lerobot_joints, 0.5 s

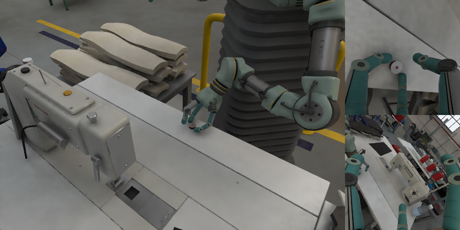R joints 30 46 -15 125 -91 66 -152, 427 -104 419, 21 97 -16, 96 -17 22, 142, tips 0 -82 147, 71 41 147, -71 41 147. L joints 6 39 -53 126 24 -103 -73, 379 224 25, 59 14 -80, 77 19 60, 44, tips 0 30 147, 26 -15 147, -26 -15 147. Torso joints 423. Camera 510 860 623, -8 -75 -65, -99 12 -2
{"right_j1.pos": 30.1, "right_j2.pos": 45.7, "right_j3.pos": -14.8, "right_j4.pos": 125.3, "right_j5.pos": -90.8, "right_j6.pos": 65.9, "right_j7.pos": -152.0, "right_grip.pos": 100, "right_thumb_x.pos": 0.0, "right_thumb_y.pos": -81.8, "right_thumb_z.pos": 146.7, "right_index_x.pos": 70.7, "right_index_y.pos": 40.8, "right_index_z.pos": 146.7, "right_middle_x.pos": -70.7, "right_middle_y.pos": 40.8, "right_middle_z.pos": 146.7, "left_j1.pos": 6.4, "left_j2.pos": 39.3, "left_j3.pos": -52.9, "left_j4.pos": 125.9, "left_j5.pos": 24.3, "left_j6.pos": -102.6, "left_j7.pos": -73.2, "left_grip.pos": 31, "left_thumb_x.pos": 0.0, "left_thumb_y.pos": 30.4, "left_thumb_z.pos": 146.7, "left_index_x.pos": 26.0, "left_index_y.pos": -15.2, "left_index_z.pos": 146.9, "left_middle_x.pos": -25.8, "left_middle_y.pos": -15.4, "left_middle_z.pos": 147.0, "t1.pos": 422.7}

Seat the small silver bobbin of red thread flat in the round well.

{"right_j1.pos": 30.1, "right_j2.pos": 45.7, "right_j3.pos": -14.8, "right_j4.pos": 125.2, "right_j5.pos": -90.8, "right_j6.pos": 65.9, "right_j7.pos": -152.0, "right_grip.pos": 100, "right_thumb_x.pos": 0.0, "right_thumb_y.pos": -81.8, "right_thumb_z.pos": 146.7, "right_index_x.pos": 70.7, "right_index_y.pos": 40.8, "right_index_z.pos": 146.8, "right_middle_x.pos": -70.7, "right_middle_y.pos": 40.8, "right_middle_z.pos": 146.8, "left_j1.pos": 6.3, "left_j2.pos": 39.3, "left_j3.pos": -53.2, "left_j4.pos": 125.5, "left_j5.pos": 23.8, "left_j6.pos": -102.0, "left_j7.pos": -73.2, "left_grip.pos": 23, "left_thumb_x.pos": 0.0, "left_thumb_y.pos": 25.4, "left_thumb_z.pos": 146.7, "left_index_x.pos": 21.0, "left_index_y.pos": -12.0, "left_index_z.pos": 146.8, "left_middle_x.pos": -20.7, "left_middle_y.pos": -12.4, "left_middle_z.pos": 147.0, "t1.pos": 422.7}
